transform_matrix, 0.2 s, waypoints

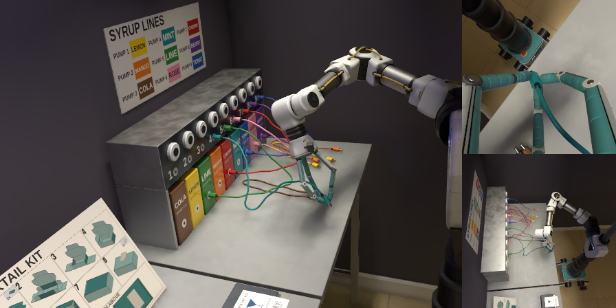R 394 -55 986, -40 19 -90, 92 14 -38, 10, tips 0 -19 198, 6 3 197, -8 3 197. Base. Camera 128 1101 1681, 40 -82 -41, -91 -39 -10
matrix: -0.056 0.916 -0.398 0.394 0.971 0.143 0.193 -0.055 0.233 -0.375 -0.897 0.986; gripper: 0.010; thumb: 0.000 -0.019 0.198; index: 0.006 0.003 0.197; middle: -0.008 0.003 0.197
base: 0.000 0.000 0.000

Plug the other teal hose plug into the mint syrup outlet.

matrix: -0.514 0.821 -0.248 0.409 0.822 0.554 0.133 -0.114 0.246 -0.135 -0.960 1.036; gripper: 0.023; thumb: 0.000 0.003 0.190; index: -0.022 -0.012 0.182; middle: 0.021 -0.014 0.181
base: 0.000 0.001 0.000
